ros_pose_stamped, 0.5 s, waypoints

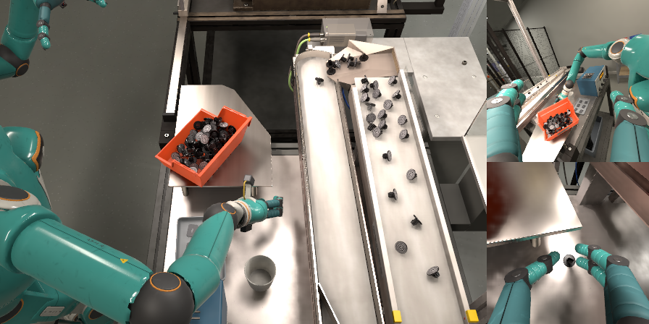R 520 -406 38, 72 9 -69, 42 -85 32, 23, tips 0 -21 146, 12 19 147, -12 20 147. L 386 55 416, -16 -98 -7, -92 18 -36, 126, tips 0 75 145, 12 -74 147, -12 -74 147. Camera 100 -783 1016, 39 43 -82, 72 -70 -2
right_pose: {position: {x: 0.5201, y: -0.4064, z: 0.0383}, orientation: {x: 0.880, y: 0.265, z: 0.388, w: 0.063}}
right_gripper: {position: 0.0226}
right_thumb: {thumb_x: 0.0000, thumb_y: -0.0206, thumb_z: 0.1459}
right_index: {index_x: 0.0115, index_y: 0.0187, index_z: 0.1469}
right_middle: {middle_x: -0.0115, middle_y: 0.0196, middle_z: 0.1466}
left_pose: {position: {x: 0.3856, y: 0.0551, z: 0.4160}, orientation: {x: 0.363, y: -0.635, z: 0.529, w: 0.431}}
left_gripper: {position: 0.1261}
left_thumb: {thumb_x: 0.0000, thumb_y: 0.0752, thumb_z: 0.1454}
left_index: {index_x: 0.0115, index_y: -0.0741, index_z: 0.1465}
left_middle: {middle_x: -0.0115, middle_y: -0.0741, middle_z: 0.1465}

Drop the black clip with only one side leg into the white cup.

right_pose: {position: {x: 0.5285, y: -0.4131, z: 0.0192}, orientation: {x: 0.881, y: 0.264, z: 0.388, w: 0.063}}
right_gripper: {position: 0.0231}
right_thumb: {thumb_x: 0.0000, thumb_y: -0.0210, thumb_z: 0.1458}
right_index: {index_x: 0.0115, index_y: 0.0186, index_z: 0.1469}
right_middle: {middle_x: -0.0115, middle_y: 0.0198, middle_z: 0.1465}
left_pose: {position: {x: 0.3859, y: 0.0550, z: 0.4160}, orientation: {x: 0.363, y: -0.635, z: 0.529, w: 0.430}}
